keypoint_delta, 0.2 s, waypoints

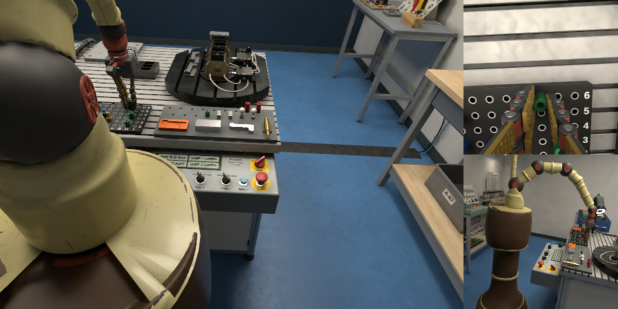R -371 567 907, 0 100 0, 100 0 -3, 16. Base. Camera 1505, 3 67 74, 100 -4 0

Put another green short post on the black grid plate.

R500503501516500498484500499 B500500500
